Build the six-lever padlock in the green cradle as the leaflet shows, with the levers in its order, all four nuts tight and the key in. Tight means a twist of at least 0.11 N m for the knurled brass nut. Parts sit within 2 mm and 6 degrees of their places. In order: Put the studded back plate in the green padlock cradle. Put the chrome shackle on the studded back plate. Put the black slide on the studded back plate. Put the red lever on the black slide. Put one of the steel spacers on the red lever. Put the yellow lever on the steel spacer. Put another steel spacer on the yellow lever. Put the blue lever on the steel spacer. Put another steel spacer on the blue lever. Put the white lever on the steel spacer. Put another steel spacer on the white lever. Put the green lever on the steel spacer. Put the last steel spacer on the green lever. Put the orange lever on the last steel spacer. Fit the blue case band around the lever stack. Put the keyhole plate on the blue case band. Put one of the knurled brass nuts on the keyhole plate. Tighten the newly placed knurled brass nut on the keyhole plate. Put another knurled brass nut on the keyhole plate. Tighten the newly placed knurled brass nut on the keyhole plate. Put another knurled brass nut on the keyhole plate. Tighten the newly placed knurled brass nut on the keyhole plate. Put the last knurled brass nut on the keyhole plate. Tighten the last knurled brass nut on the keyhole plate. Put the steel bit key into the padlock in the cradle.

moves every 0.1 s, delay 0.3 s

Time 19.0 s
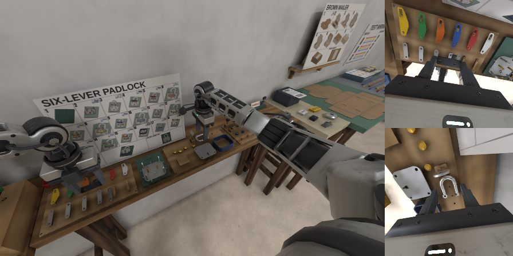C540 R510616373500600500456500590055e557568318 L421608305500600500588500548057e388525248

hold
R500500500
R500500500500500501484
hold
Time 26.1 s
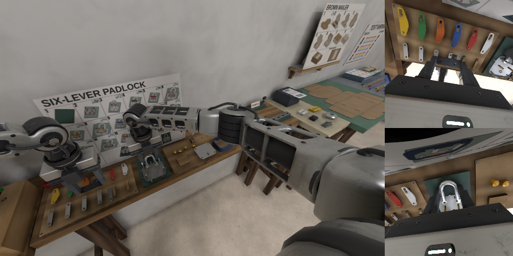C540 R457620338500600500587500548043e527558319 L421608305500600500588500548057e388525248

hold
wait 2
R500493500
R501484500 L502500501
R503475501 L508500504
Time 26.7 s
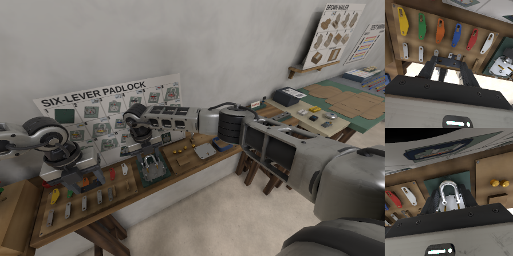C540 R457620338500600500587500548051e527558319 L421608305500600500588500548057e388525248

R507471502 L516499509
R522477507 L527499515
R538486513500500500540 L537499520
R549492516e546501507 L545499525
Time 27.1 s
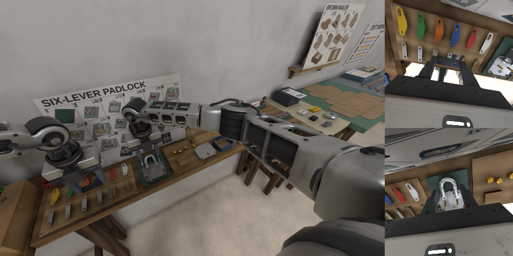C540 R458613339500600500587500548051e528555321 L423608306500600500588500548057e389525249

R554493516 L549499527
R555493517 L549499526e539503530
R555493518 L546499525
R555495517500501499500 L538499520
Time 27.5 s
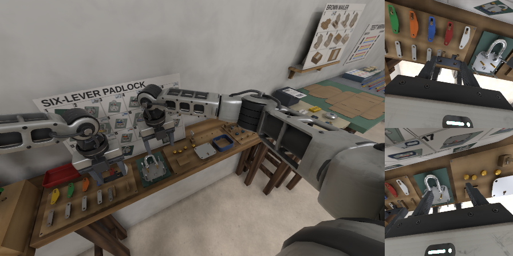C540 R472606343499600501587500548091e542553324 L438608315500600500588500548057e398527261

R555498517 L528500515
R555501517 L517503510
R555504517 L510507505
R552509516 L504505502
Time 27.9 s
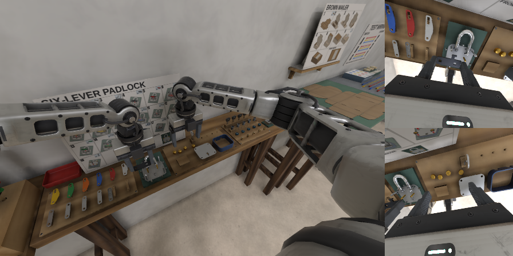C540 R497603351500600501588500548091e564551323 L458608325500600499588501548057e415529272

R547514515 L500501501501499500500
R538515512
R527512509 L500500500500500500500
R516511506
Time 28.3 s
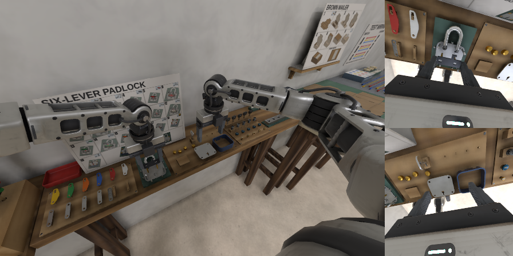C540 R520605358500600500588500548091e581549318 L463610328500600500588500548057e420531275

R509510503
R504507501
hold
R500500500
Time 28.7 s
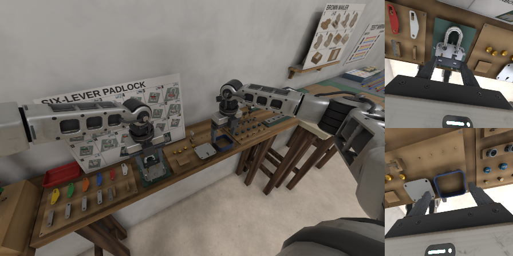C540 R533611363500600500588500548091e587549315 L463610328500600500588500548057e420531275

hold
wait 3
L500505501
L500509501
L500511501
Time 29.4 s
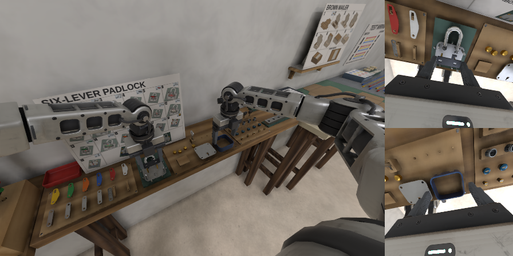C540 R534613363500600500588500548091e587550314 L463610328500600500588500548057e420531275

L500512500
L500512500
L500511500
L500511500
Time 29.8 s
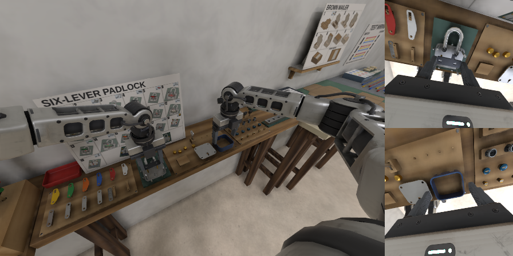C540 R534613363500600500588500548091e587550314 L463613328500600500588500548057e421533275

L500510500
L499506500
hold
L500500500
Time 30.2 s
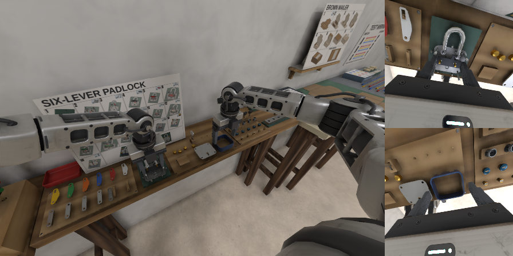C540 R534613363500600500588500548091e587550314 L463618328500600500588500548057e422536275

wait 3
L500500500499500500514
L500500500499500500506
hold
hold
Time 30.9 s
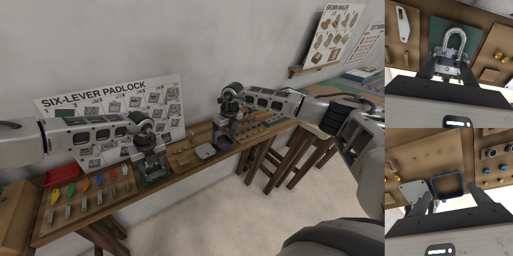C540 R534613363500600500588500548091e587550314 L463619328500600500588500548057e422537275

hold
hold
L500493500
L500485500
L497476500
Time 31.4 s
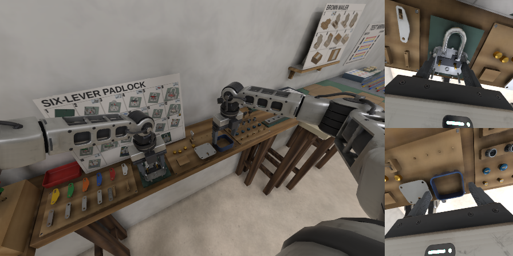C540 R534613363500600500588500548091e587550314 L463619328500600499588500548063e422538275

L494473499500497500500
L485481498500482500500
L475492497500466500500
L468498496500459500500e481490490
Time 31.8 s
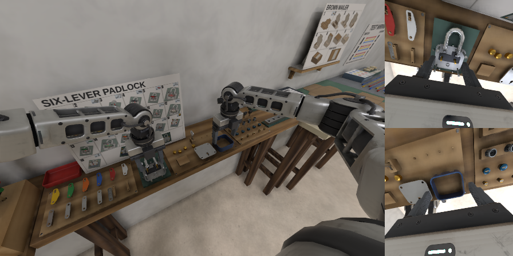C540 R534613363500600500588500548091e587550314 L462612328500600500587500549063e421534275

L466500495500457500500
L466501495500456500500
L467503495500457500500
L467505495500459500500
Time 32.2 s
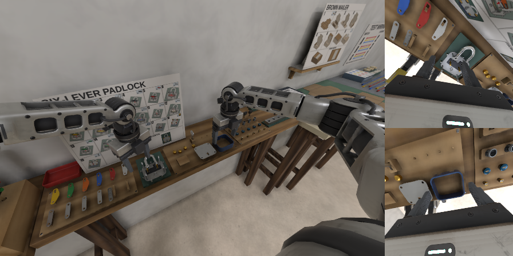C540 R534612363500600500588500548091e587550314 L451608327500600500553500585063e414529272

L467508495500461500500
L469510496500463500500
L475511497500467500500
L484511498500479500500
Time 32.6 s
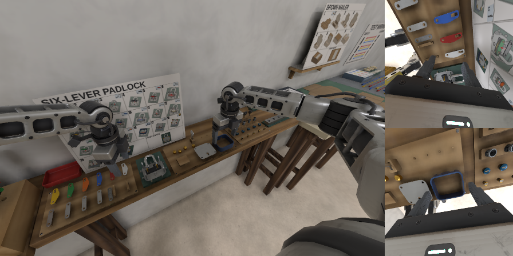C540 R534612363500600500588500548091e587550314 L436610325500600500492500600063e405527266

L491510498500492501500
L496506499
L499502500500500500500
hold
